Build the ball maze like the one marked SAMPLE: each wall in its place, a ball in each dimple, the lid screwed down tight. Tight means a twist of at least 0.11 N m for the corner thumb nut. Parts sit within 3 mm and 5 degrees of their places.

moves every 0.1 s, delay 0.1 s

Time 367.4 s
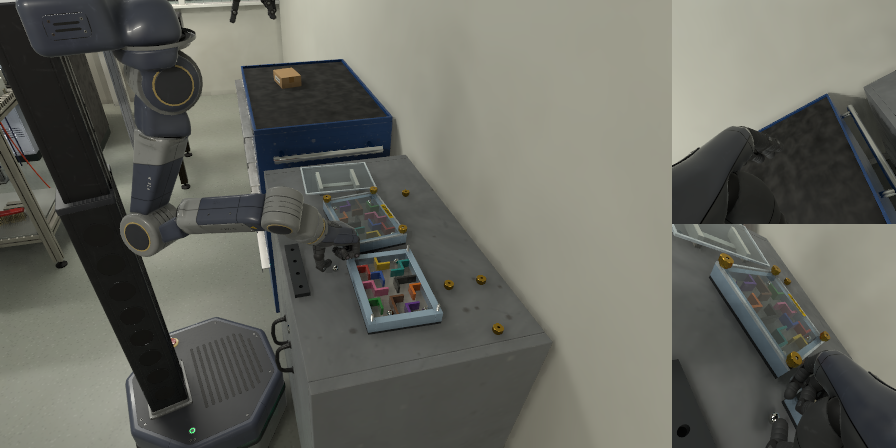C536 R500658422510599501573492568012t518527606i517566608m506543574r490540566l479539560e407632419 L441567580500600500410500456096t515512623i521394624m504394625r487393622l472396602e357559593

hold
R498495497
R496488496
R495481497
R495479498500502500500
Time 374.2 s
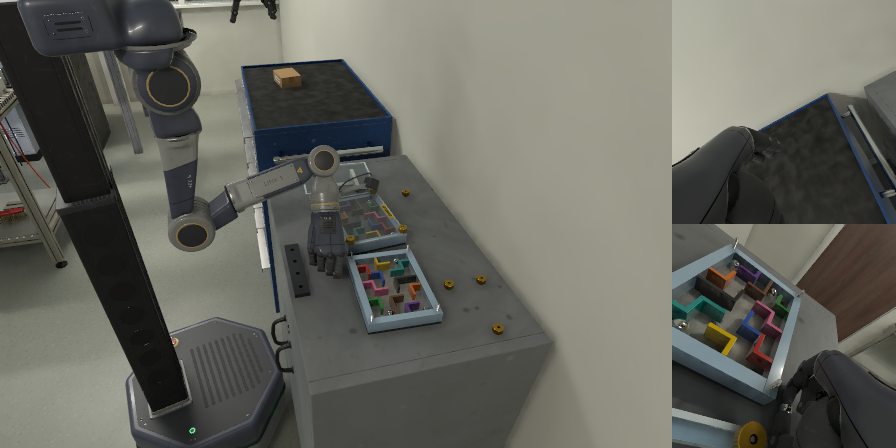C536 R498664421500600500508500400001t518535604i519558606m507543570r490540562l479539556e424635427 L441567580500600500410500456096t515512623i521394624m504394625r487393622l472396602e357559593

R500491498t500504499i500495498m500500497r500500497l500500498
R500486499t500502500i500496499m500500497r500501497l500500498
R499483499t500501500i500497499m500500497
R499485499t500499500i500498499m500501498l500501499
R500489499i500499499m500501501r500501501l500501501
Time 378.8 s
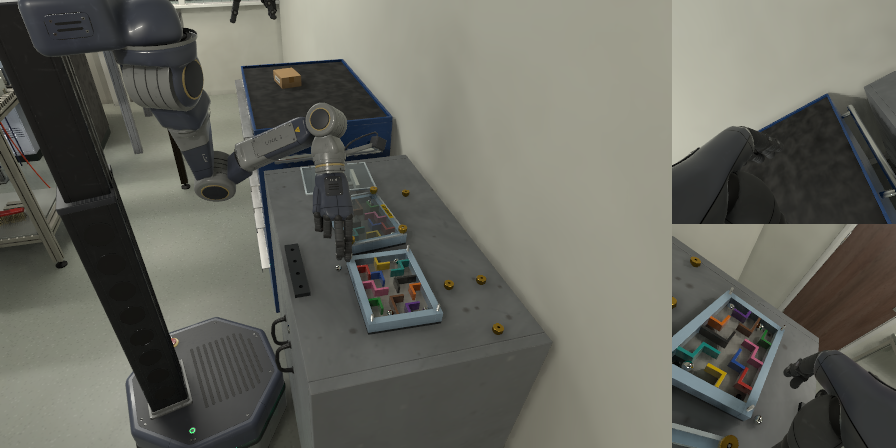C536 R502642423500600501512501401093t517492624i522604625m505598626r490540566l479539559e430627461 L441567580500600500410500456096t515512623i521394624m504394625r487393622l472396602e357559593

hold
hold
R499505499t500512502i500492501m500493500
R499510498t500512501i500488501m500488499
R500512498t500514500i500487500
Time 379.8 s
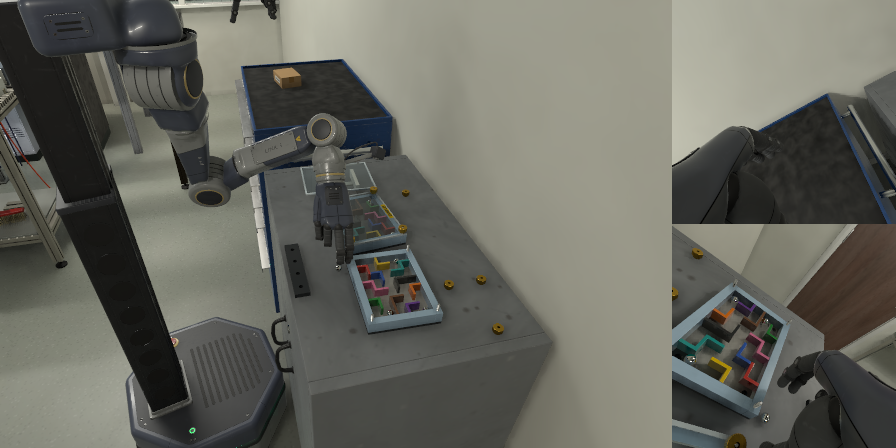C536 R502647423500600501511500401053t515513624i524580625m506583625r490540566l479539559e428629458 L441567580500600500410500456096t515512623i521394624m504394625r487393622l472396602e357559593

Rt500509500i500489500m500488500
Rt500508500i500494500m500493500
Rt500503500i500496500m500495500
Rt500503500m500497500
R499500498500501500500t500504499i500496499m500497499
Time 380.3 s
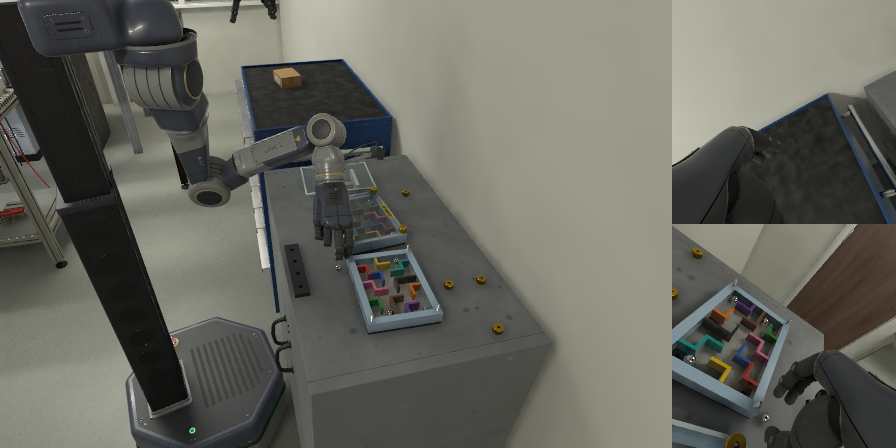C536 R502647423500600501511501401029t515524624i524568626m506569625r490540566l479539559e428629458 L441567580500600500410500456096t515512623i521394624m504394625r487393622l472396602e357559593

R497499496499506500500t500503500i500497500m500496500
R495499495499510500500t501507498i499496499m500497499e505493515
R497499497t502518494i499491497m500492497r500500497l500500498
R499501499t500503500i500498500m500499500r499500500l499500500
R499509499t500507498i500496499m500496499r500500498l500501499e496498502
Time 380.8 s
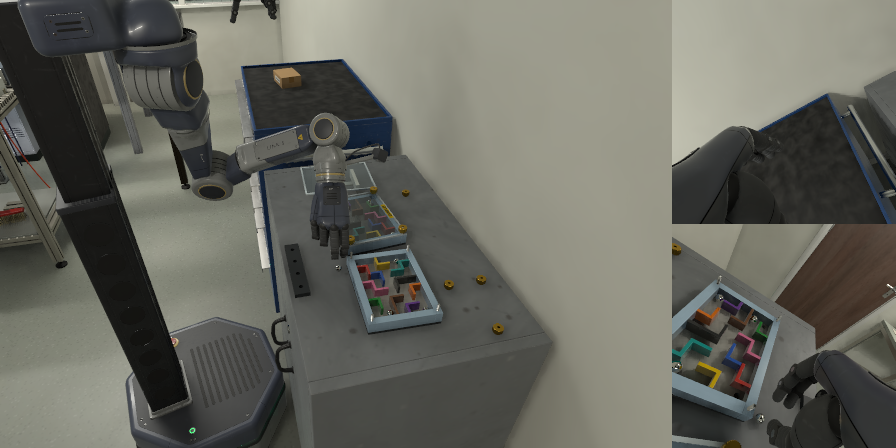C536 R501646422500600500502500400013t516534622i523562624m506563624r490540565l479539559e429627462 L441567580500600500410500456096t515512623i521394624m504394625r487393622l472396602e357559593

R499516498t499490503i501505502m500504502r500500502l500500501e493499500
R500514499t499493502m500502501
R500510498i500504501
R501508498
R501506499
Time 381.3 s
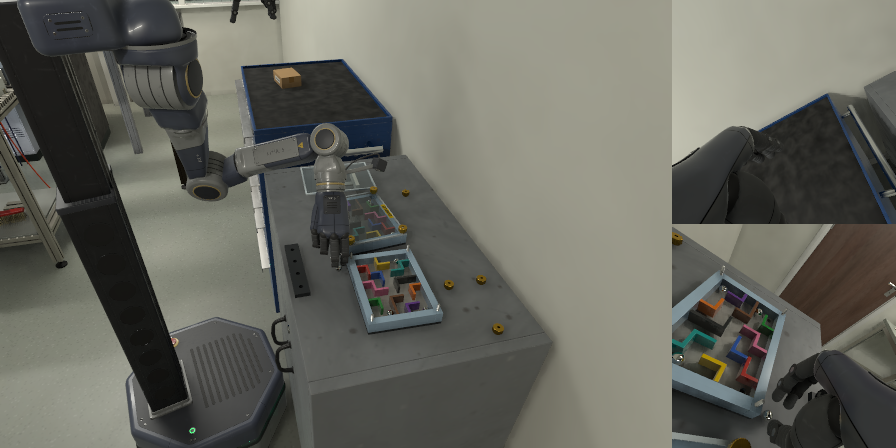C536 R501653421500600499502499400019t515530624i524564625m506564625r490540566l479539559e426628461 L441567580500600500410500456096t515512623i521394624m504394625r487393622l472396602e357559593

R500503499
R499501499
hold
hold
R499505498501501500500
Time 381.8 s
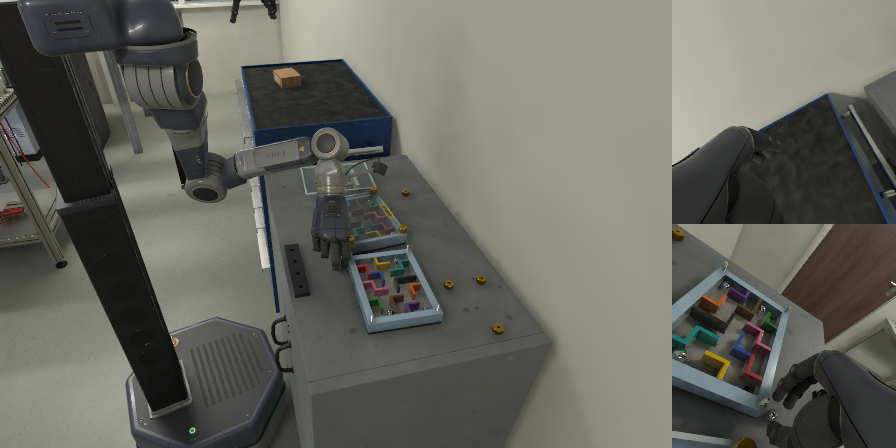C536 R501654422500600499502499400020t515529624i523564625m506564625r490540566l479539559e426628460 L441567580500600500410500456096t515512623i521394624m504394625r487393622l472396602e357559593

R499510498
R499510499
R499507499
R499505499
R499504499
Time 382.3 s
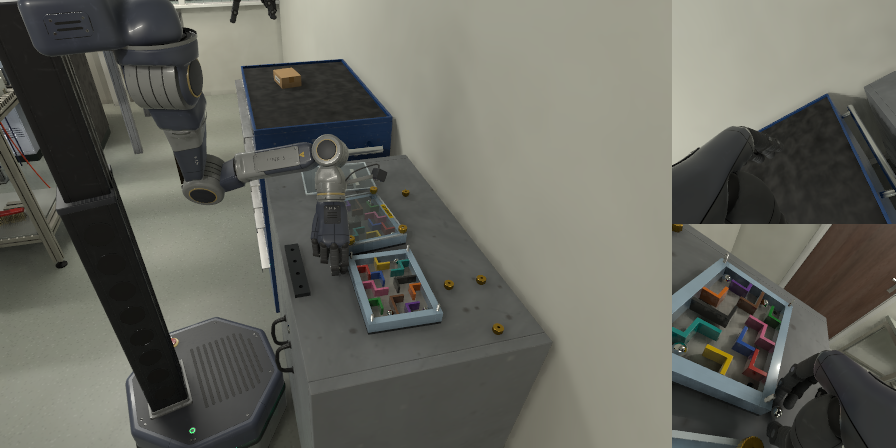C536 R501658422500600500501500400020t515529624i523564625m506564625r490540566l479539559e425628459 L441567580500600500410500456096t515512623i521394624m504394625r487393622l472396602e357559593

R500503499
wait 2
R500502499
R500503499t501504500i500497500m500497500
Ri500496500m500496500
Rt501504500i500496500
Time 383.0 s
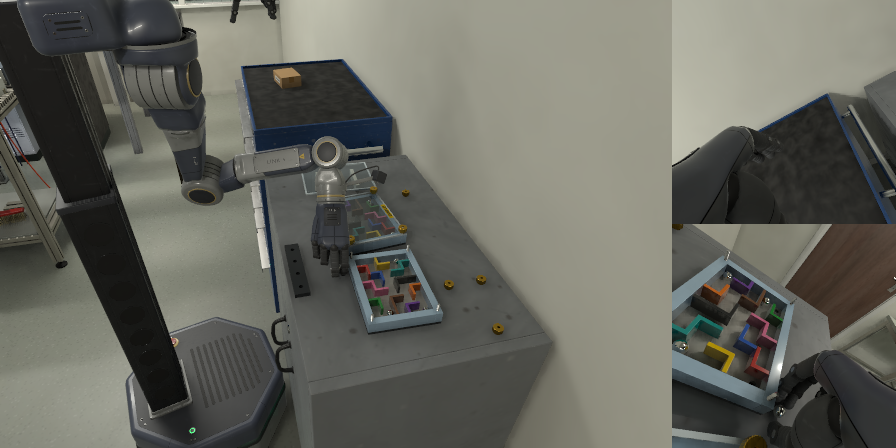C536 R501659422501600500501500400019t514530624i523564625m506564625r490540566l479539559e425629459 L441567580500600500410500456096t515512623i521394624m504394625r487393622l472396602e357559593

Rt501505500i500496500m500496500
Ri500496500m500496500
Rt501505500i500496500m500496500
Rt501506499i500495500m500496500
Rt501507499i500495500m500496500
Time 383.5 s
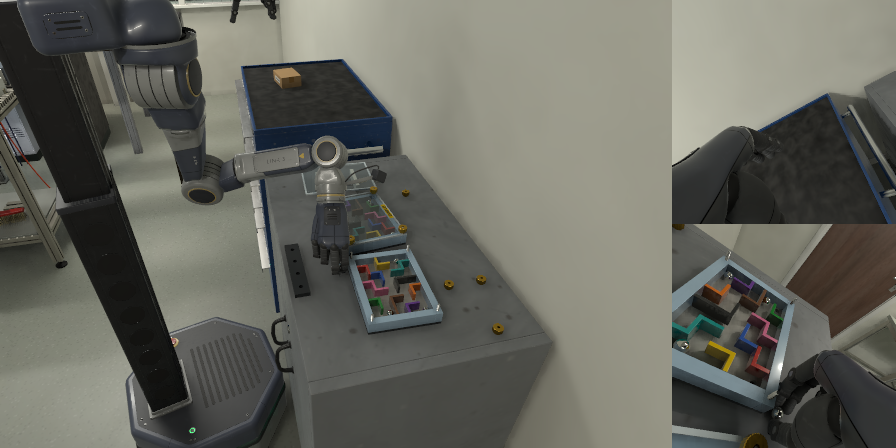C536 R501659422501600501502501400010t514532625i524557625m506557625r490540566l479539559e425628459 L441567580500600500410500456096t515512623i521394624m504394625r487393622l472396602e357559593

Rt501503499i500498500m500496500
R500503497t501505499m501500500
R500499498t501509498i499497499m500499499r500500498l500501499
R500495499i499498499r500500497l501500497
R500494499t501509498i499496499m500497499l501500497
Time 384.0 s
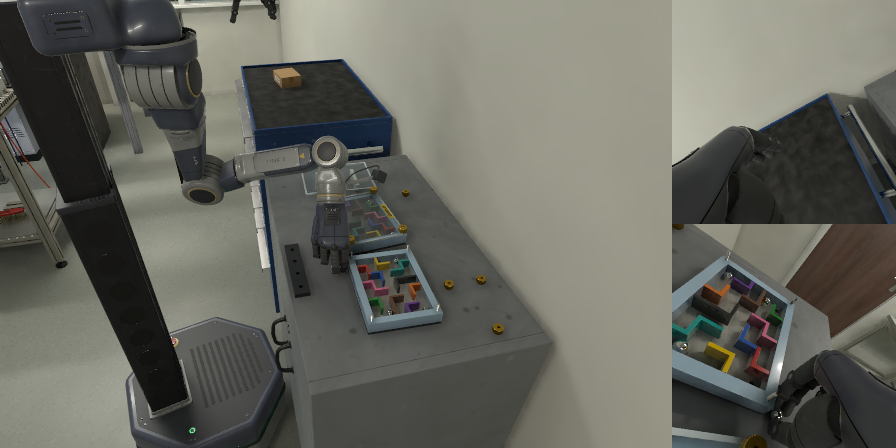C536 R501658422500600501501501400006t514534625i524555626m506555625r490540565l479539559e425628459 L441567580500600500410500456096t515512623i521394624m504394625r487393622l472396602e357559593

Rt501507498i499495498m500496498r500500497l501500498
Rr500500497l500501498
hold
R499499499
R499495499t501508498i499496499m500497499r500501498l500501499
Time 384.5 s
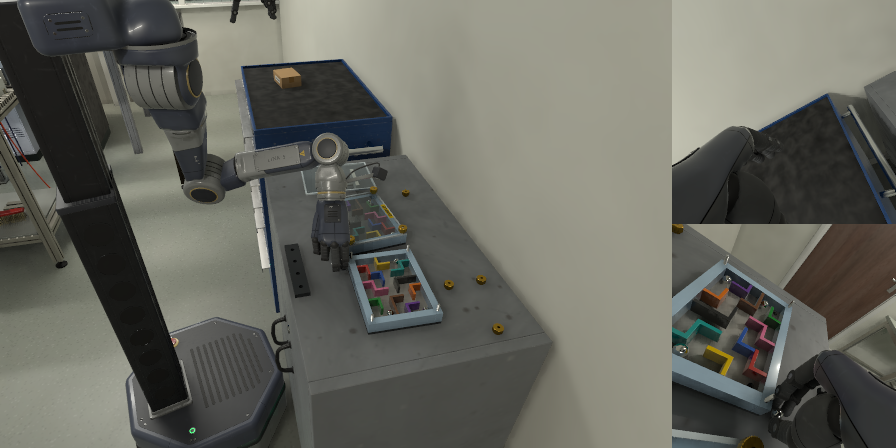C536 R501657422500600500501500400006t514534625i524555626m506555625r490540561l479540555e425628460 L441567580500600500410500456096t515512623i521394624m504394625r487393622l472396602e357559593

R499489499
R499484499
R499481499
R501481498500501500500
R505482497500502500500
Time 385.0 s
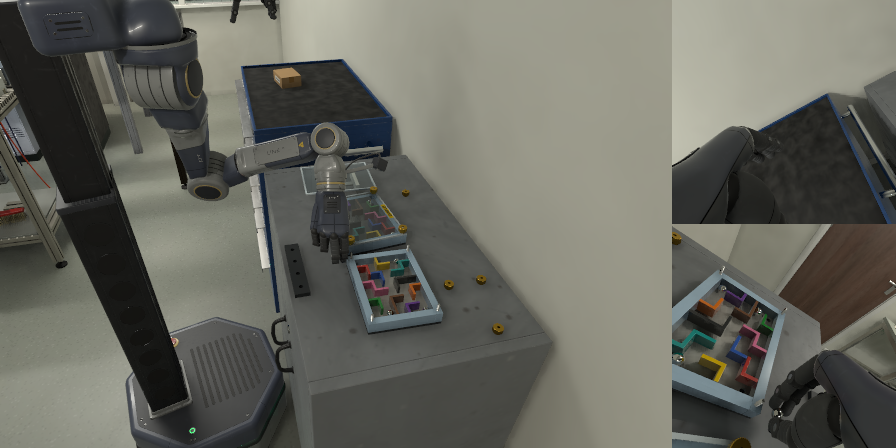C536 R501651422500600500501500400006t514534625i524555626m507555625r490541559l479541554e428627462 L441567580500600500410500456096t515512623i521394624m504394625r487393622l472396602e357559593

R514489495500505501500
R523497493500508500500
R524503494500508500500
R518507496500506500500
R509510498500503499500
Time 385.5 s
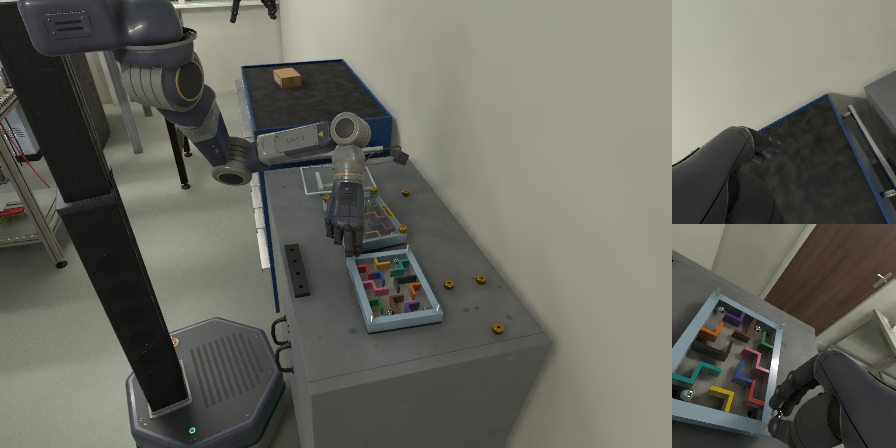C536 R509646420499600500491500400006t514534625i524555626m507555625r490541559l479541554e441621469 L441567580500600500410500456096t515512623i521394624m504394625r487393622l472396602e357559593

R502510499500501499500
hold
hold
R500500499
hold
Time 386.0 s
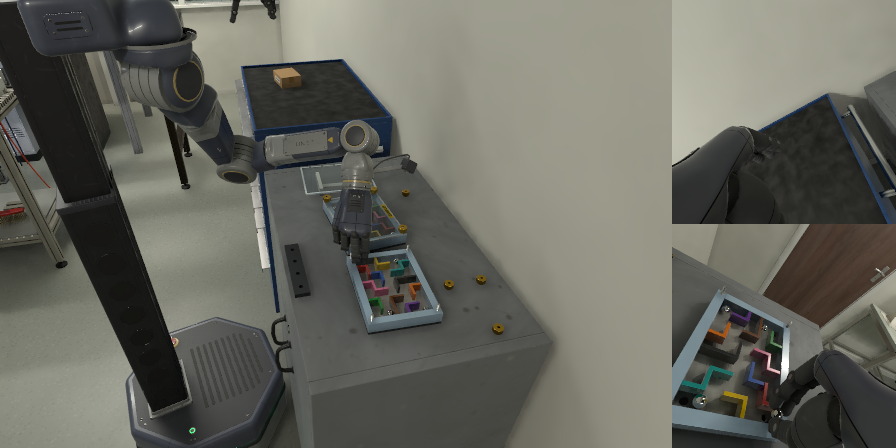C536 R512650420500600500488500401006t514534625i524555626m507555625r490541559l479541554e443621469 L441567580500600500410500456096t515512623i521394624m504394625r487393622l472396602e357559593

hold
R500501499
R500503499
R500503499
R500503499
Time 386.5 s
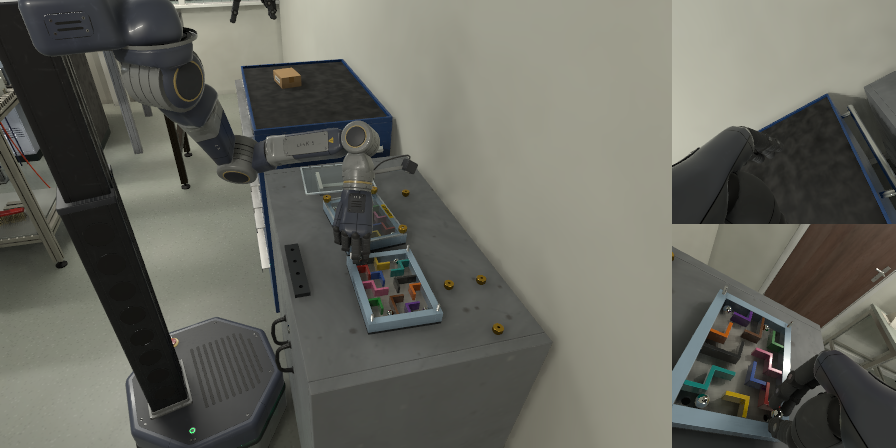C536 R512650420500600500488500401006t514534625i524555626m507555625r490541559l479541554e443621469 L441567580500600500410500456096t515512623i521394624m504394625r487393622l472396602e357559593

hold
hold
hold
R499500498
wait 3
Rt501503499i500498499m500498499
Rt500501500i500499500m500499500
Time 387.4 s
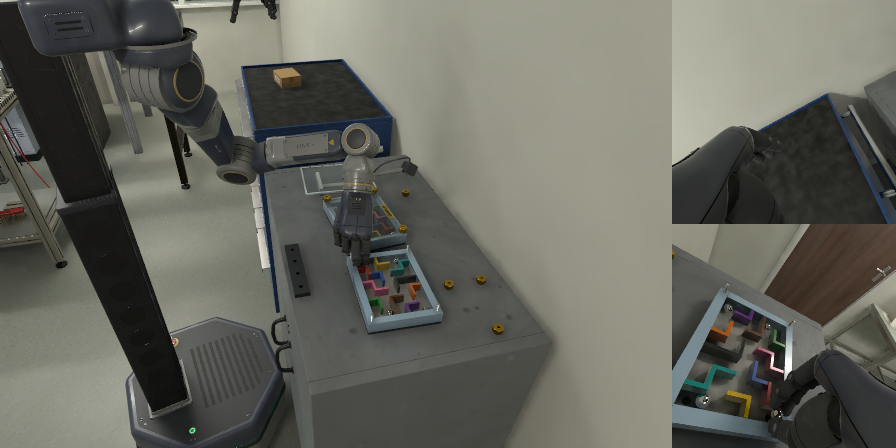C536 R512651420500600500488500401006t514534625i524555626m507555625r490541559l479541554e443621469 L441567580500600500410500456096t515512623i521394624m504394625r487393622l472396602e357559593

Rt500499500i500502500m500502500
Rt500497500i500503500m500503500
Rt500497500i500504500m500504500
Ri500504500m500504500
Rt500501500r500500502l500500502
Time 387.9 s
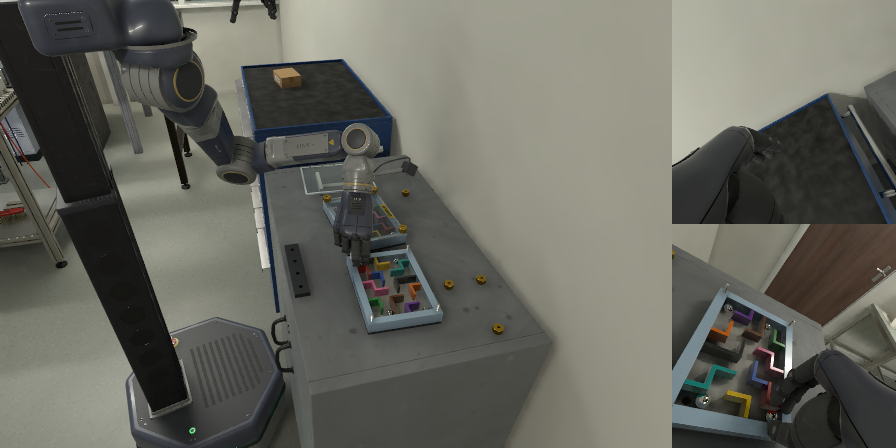C536 R512651420500600500488500401012t514531625i524558626m507558625r490541559l479541554e443621469 L441567580500600500410500456096t515512623i521394624m504394625r487393622l472396602e357559593

Rt500502500r500499505
hold
Rt500502500r500499503l500500502
Rt500499500i500502500m500502500r500500502
hold
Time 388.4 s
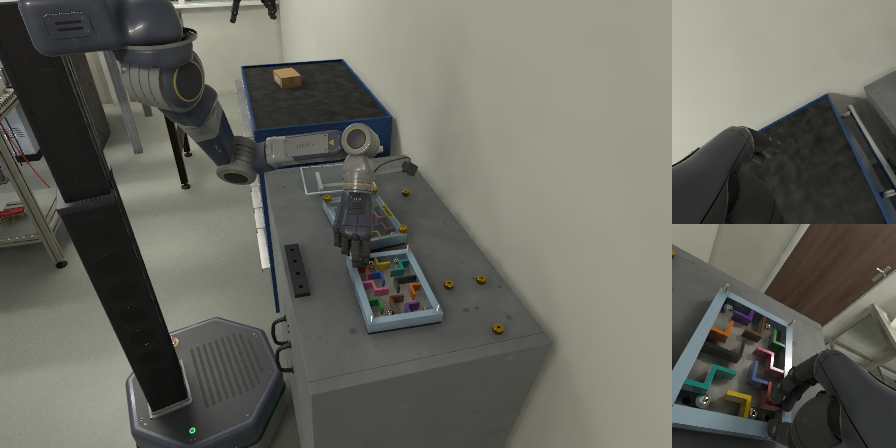C536 R512651420500600500488500401013t515532625i524561626m507561625r490540564l478541557e443621469 L441567580500600500410500456096t515512623i521394624m504394625r487393622l472396602e357559593

Rl501498503
Rr500500501
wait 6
R499497499
R499493499
R499489499
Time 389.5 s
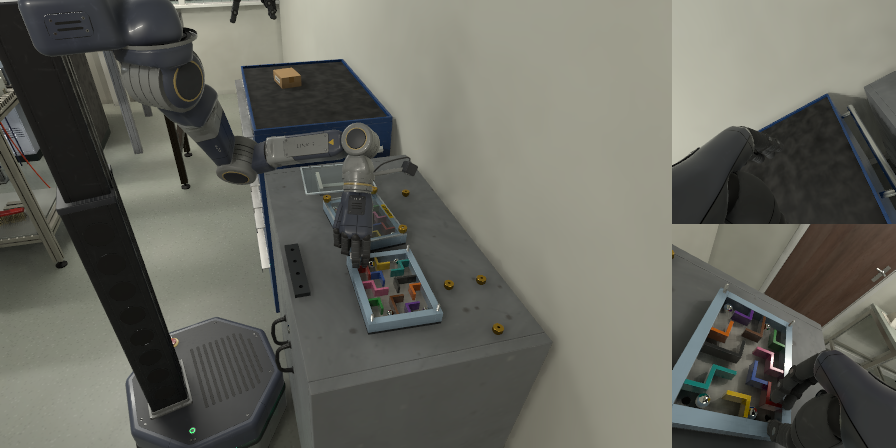C536 R512651420500600500488500401017t514531625i524563626m507563626r490540566l479539560e443621469 L441567580500600500410500456096t515512623i521394624m504394625r487393622l472396602e357559593

R500486499
R501481499499498500500
R503479500497496499500
R508484502495492498500
R512492503494489498500e495502500
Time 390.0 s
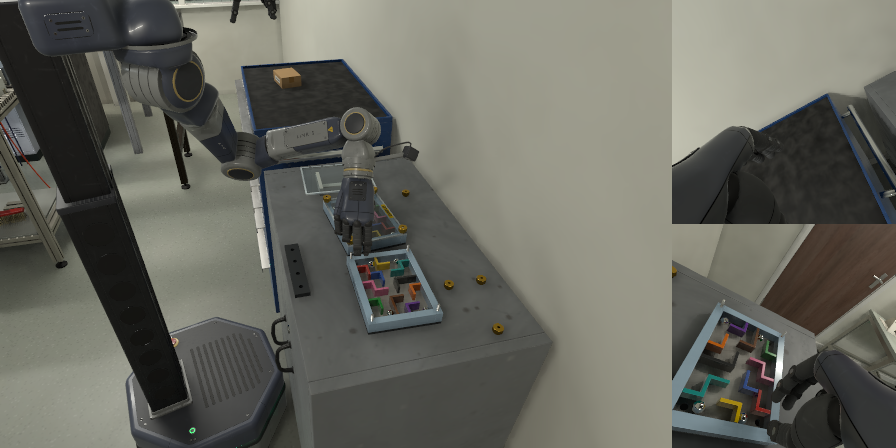C536 R513641420501600497493497400017t514531625i524563626m507563626r490540566l479539560e445620470 L441567580500600500410500456096t515512623i521394624m504394625r487393622l472396602e357559593

R513498502493488497500
R514500502493488497500
R514500503493488497500
R513500503493488496500
R513501502494488495500
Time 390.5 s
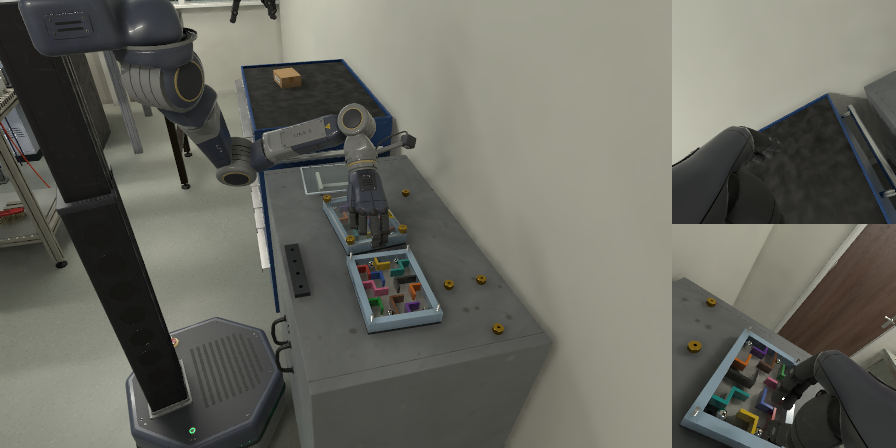C536 R521640422508598485515483402017t514531625i524563626m507563626r490540566l479539560e440624466 L441567580500600500410500456096t515512623i521394624m504394625r487393622l472396602e357559593

R512500502495489496500
R507500501497493497500
hold
hold
R499500499500500500500
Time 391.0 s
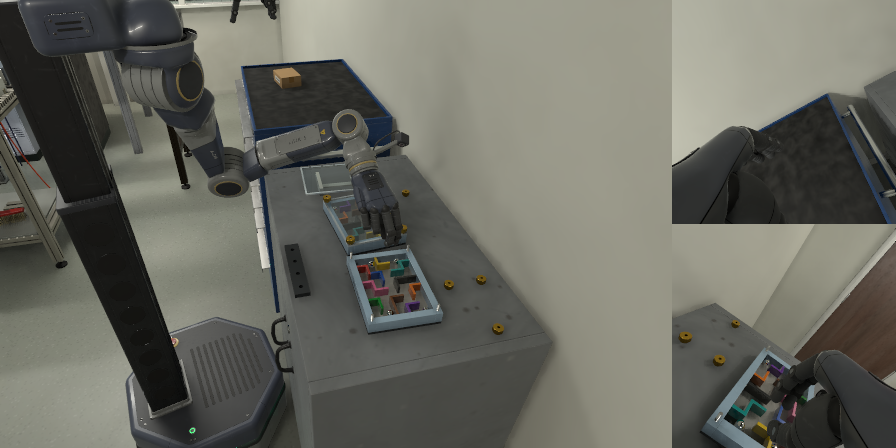C536 R526640423515597480526476407017t514531625i524563626m507563626r490540566l479539560e437626463 L441567580500600500410500456096t515512623i521394624m504394625r487393622l472396602e357559593

Rt501500499i500501500
Rt515506499i500508501m500505502r500500501
Rt539522491i503540498m500528505r500498514l500499504
Rt548540477i503562485m499558499r496524546l496507528
Rt534552462i501562474m498570484r492575548l487540544
Rt503554456m497558474r492604512l478576523
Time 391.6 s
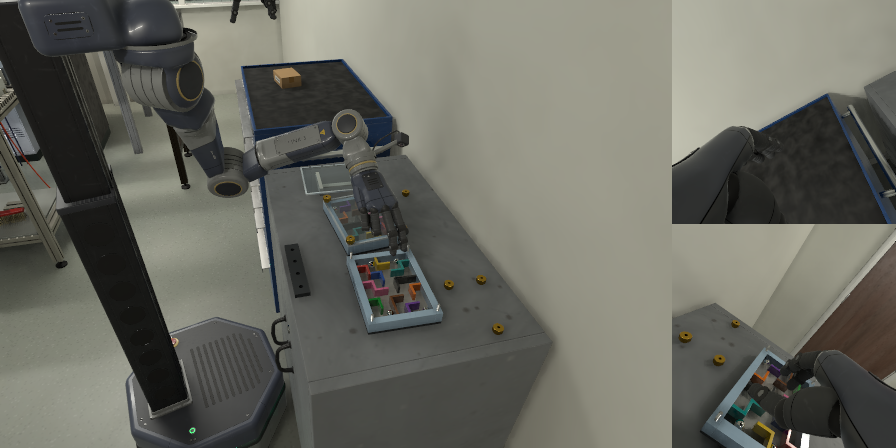C536 R526640423515597480526476407036t561559611i527613620m507607630r488548602l481542579e437626463 L441567580500600500410500456096t515512623i521394624m504394625r487393622l472396602e357559593

Rt494534470i499517487m498528482r496579484l484574496
Rt491516487i500507494m499511491r501525487l495539486
Rt495501501i497492507m500496503r501501498l500508494
Rt496487510i491463524m499460518r501479512l501492506
Rt490473514i491431527m500412504r503432510l506462513
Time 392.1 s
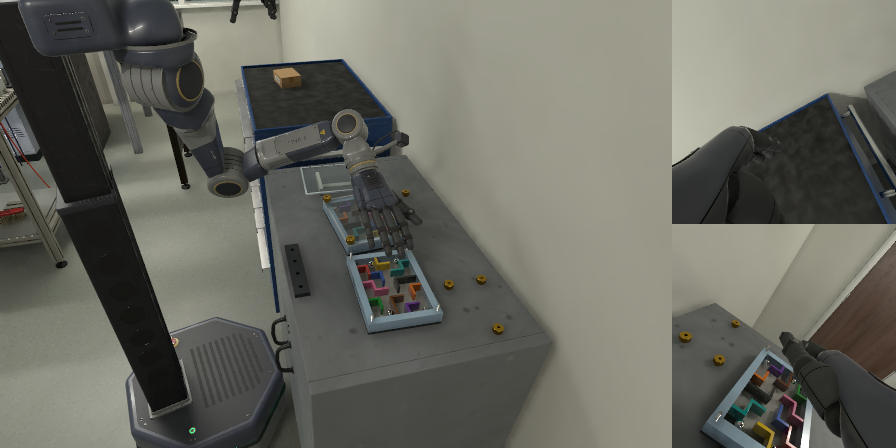C536 R526640423515597480526476407018t557599579i522628612m504636616r483633608l459614593e437626463 L441567580500600500410500456096t515512623i521394624m504394625r487393622l472396602e357559593

Rt479461508i496420513m502408467r506408477l515430494
Rt467455496i499447501m503442449r506430453l516435465
Rt476468495m502482464r503472454l506463458
Rt485482495i500496499r501496479l505492476
Rt494496498i500499500m500499497r500500493l504500494
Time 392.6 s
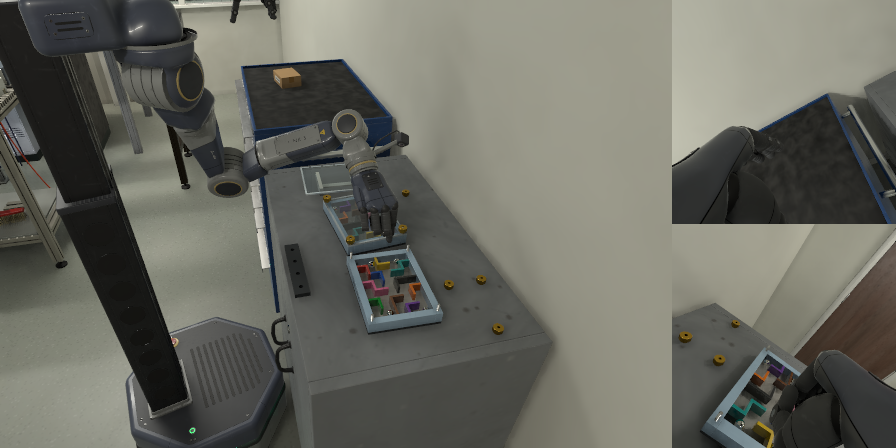C536 R526640423515597480526476407000t525545583i517550625m506544576r490540569l477538563e437626463 L441567580500600500410500456096t515512623i521394624m504394625r487393622l472396602e357559593

R500501498t498499498l501501497
R501506499t499499498
R502511499
R502513499t498499499l500500499
R502514499t499500500
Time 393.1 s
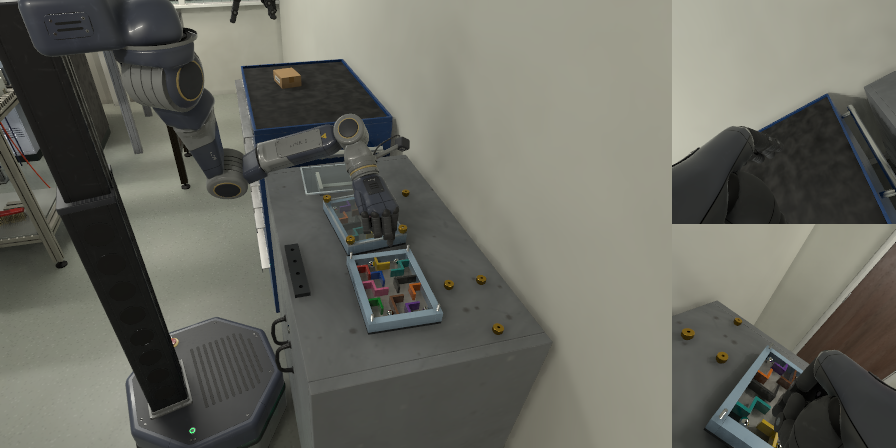C536 R527643423515597479526476407000t522544580i517548625m506543575r490540567l478539560e437626462 L441567580500600500410500456096t515512623i521394624m504394625r487393622l472396602e357559593

R501517499t499500500
R500518498
R500511498
R499503499
hold
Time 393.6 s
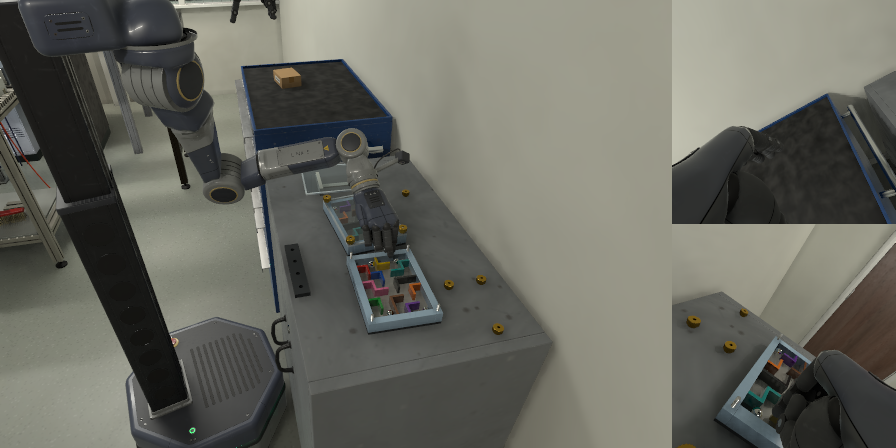C536 R527651423515597480526476407000t521544580i517548625m506543575r490540567l478539560e435628459 L441567580500600500410500456096t515512623i521394624m504394625r487393622l472396602e357559593

R499500499
R500501499
R499505500
R499509501
R499509500
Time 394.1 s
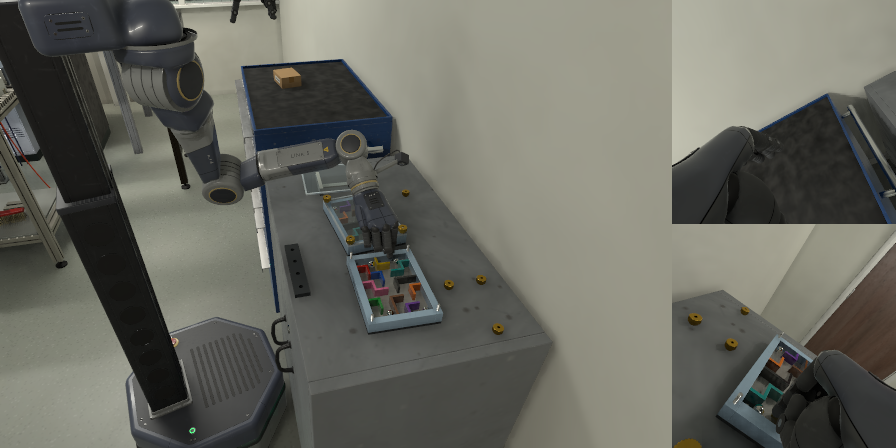C536 R527652423515597480526476407000t521544580i517548625m506543575r490540567l478539560e435628459 L441567580500600500410500456096t515512623i521394624m504394625r487393622l472396602e357559593

R499507500
R499506499
R500506499
R502503499
R504500499
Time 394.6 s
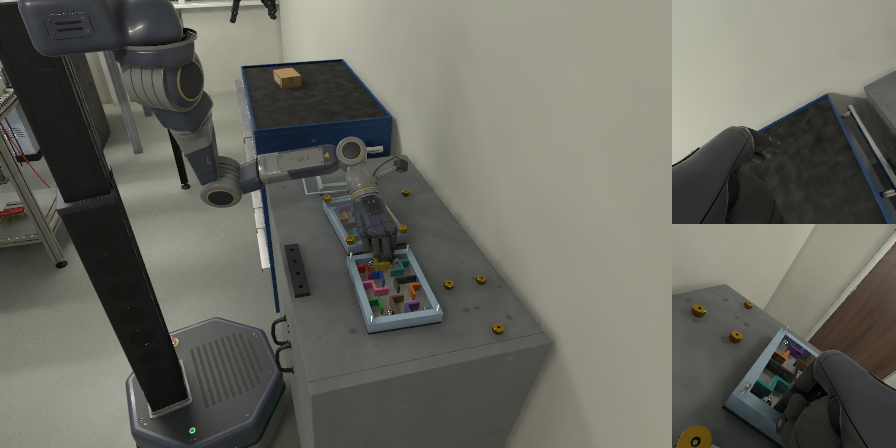C536 R527656423515597480526476407000t521544580i517548625m506543575r490540567l478539560e434629457 L441567580500600500410500456096t515512623i521394624m504394625r487393622l472396602e357559593

R504500500
R504500500
R504499500
R504499500
R503500499e504496507
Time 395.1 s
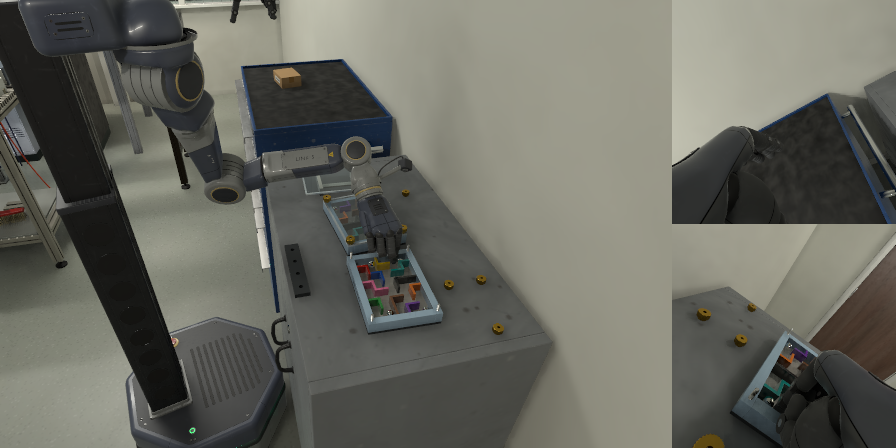C536 R530656424515597480526476407000t521544580i517548625m506543575r490540567l478539560e437628460 L441567580500600500410500456096t515512623i521394624m504394625r487393622l472396602e357559593

R503500499e503497506
hold
hold
hold
R498495498
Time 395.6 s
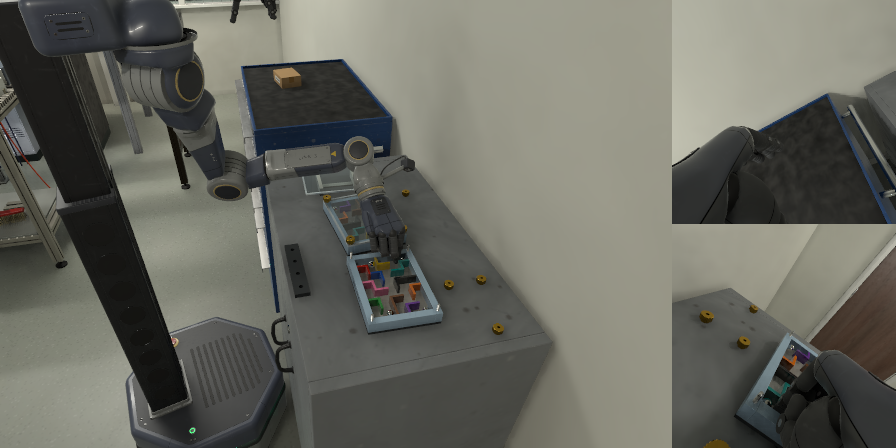C536 R531656424515597480526476407000t521544580i517548625m506543575r490540567l478539560e438627461 L441567580500600500410500456096t515512623i521394624m504394625r487393622l472396602e357559593

R497490498
R498485498
R498482498500499500500
R498485498500492500500
R497490499500485500500
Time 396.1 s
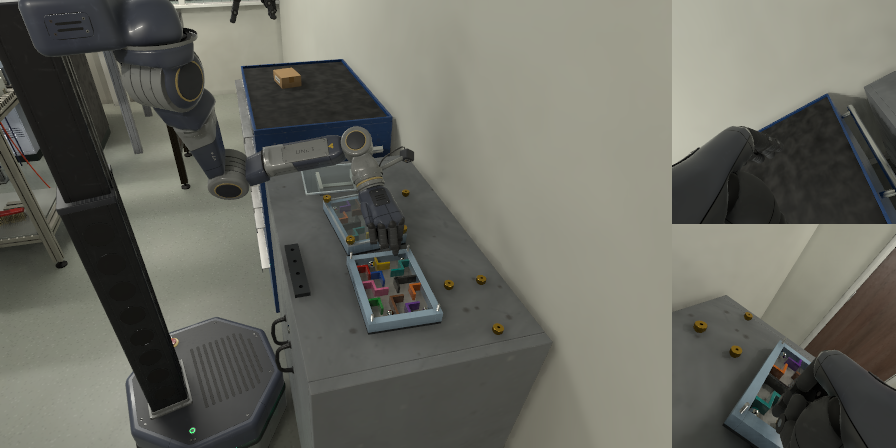C536 R530649424516597480531476408000t521544580i517548625m506543575r490540567l478539560e437627461 L441567580500600500410500456096t515512623i521394624m504394625r487393622l472396602e357559593

R496494497500483500500
R497496497500483500500
R497498497500482500500
R497499498500482500500
R497499498500482500500
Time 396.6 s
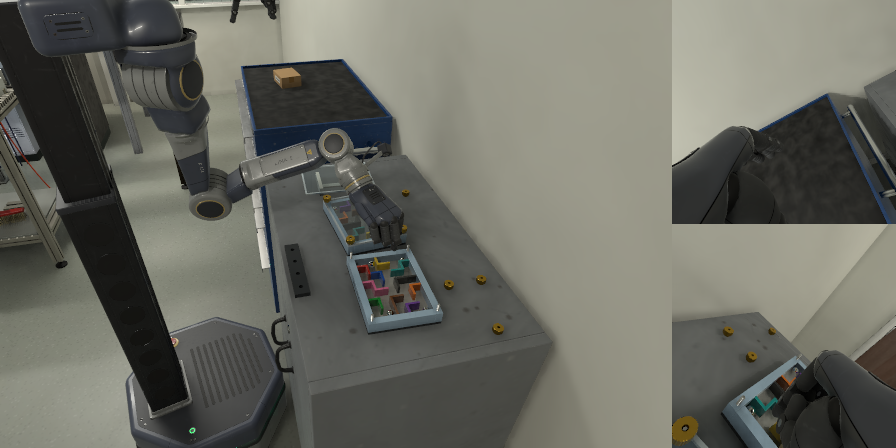C536 R529647423522597486560476424000t521544580i517548625m506543575r490540567l478539560e428633446 L441567580500600500410500456096t515512623i521394624m504394625r487393622l472396602e357559593

R497499497501482500500
R497499497501483500500
R496500497500483500500
R496500497500482500500
R497500497500482500500e492496455
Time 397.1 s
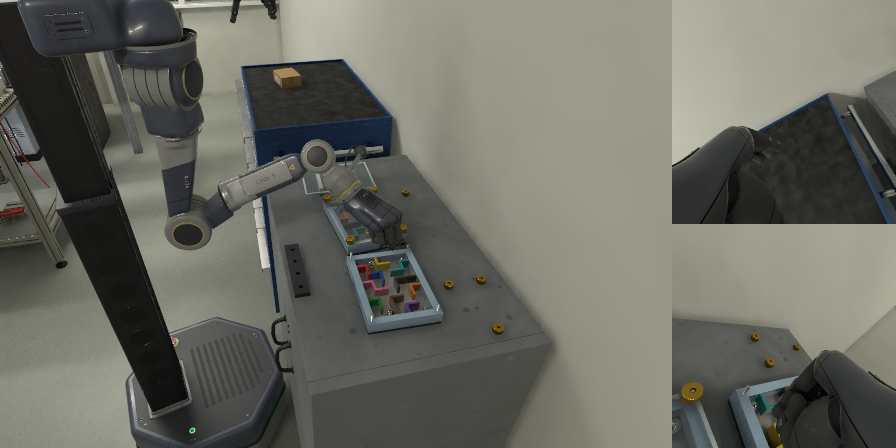C536 R527646423525597494582476448000t521544580i517548625m506543575r490540567l478539560e422635423 L441567580500600500410500456096t515512623i521394624m504394625r487393622l472396602e357559593

R497500498501482500500e492493456
R496500499501482500500
R496500498501482500500
R497500498500482500500
R497499498500483500500
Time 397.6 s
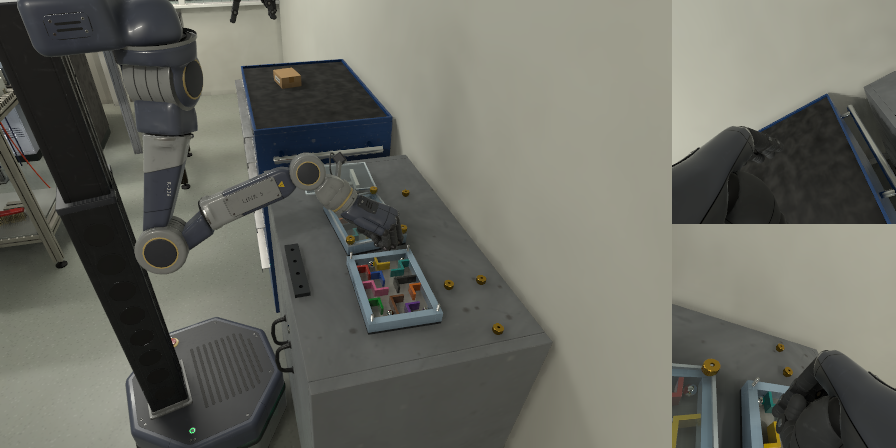C536 R526647422525597503595476479000t521544580i517548625m506543575r490540567l478539560e418630402 L441567580500600500410500456096t515512623i521394624m504394625r487393622l472396602e357559593

R497500499501483500500e496484465
R497500498501482500500
R497500498500482500500
R497500498500483500500
R497500498501483500500
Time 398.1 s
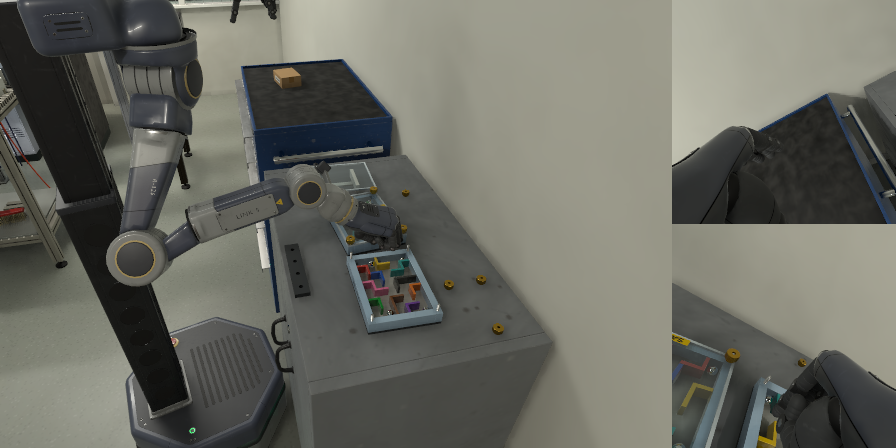C536 R525647422523597510597476508000t521544580i517548625m506543575r490540567l478539560e417622387 L441567580500600500410500456096t515512623i521394624m504394625r487393622l472396602e357559593

R497500498501482500500
R497499498501481500500
R497499498501482500500e510471473
R498499499501483500500e508482485
R498500499501483500500e508492493
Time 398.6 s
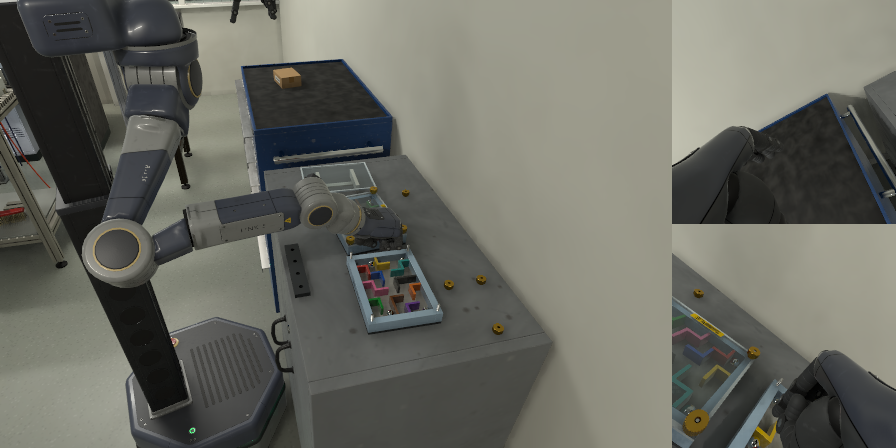C536 R523647422518597517589476540000t521544580i517548625m506543575r490540567l478539560e421606369 L441567580500600500410500456096t515512623i521394624m504394625r487393622l472396602e357559593

R497500499500483500500e507500499
R497499499500482500500e508506504
R497499499501482500500e510508505
R497500499501482499500e512504502
R497500499500482499500e515499499
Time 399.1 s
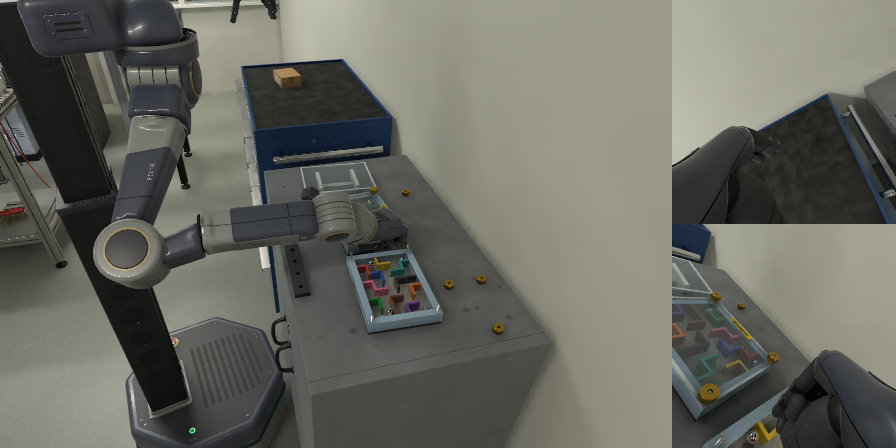C536 R522647421511597523571476567000t521544580i517548625m506543575r490540567l478539560e425606368 L441567580500600500410500456096t515512623i521394624m504394625r487393622l472396602e357559593

R497499498500482500500
R497499498500482500500
R498500499500482500500e520499502
R498500500500482500500e521503505
R497500500500483500500e521500503
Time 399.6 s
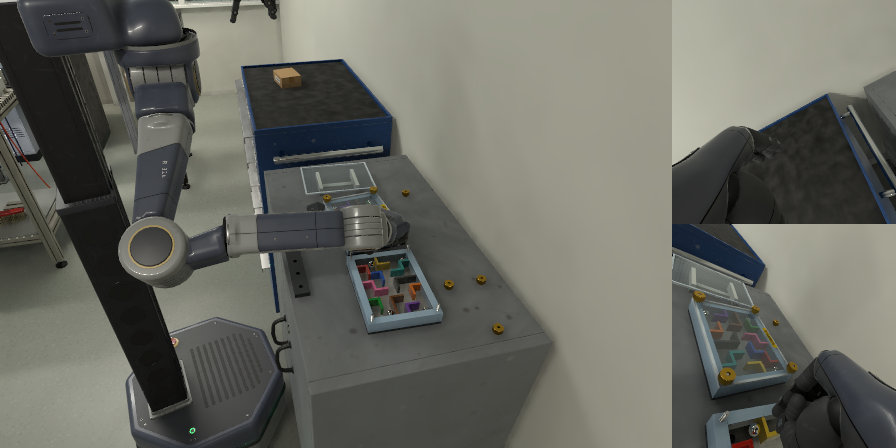C536 R521646421503597526540475588000t521544580i517548625m506543575r490540567l478539560e437605369 L441567580500600500410500456096t515512623i521394624m504394625r487393622l472396602e357559593

R497500499500483500500
R498499498500482500500e523494502
R498499499500482500500e524499506
R497500500500483500500e523499506
R497502500500483500500e522495504
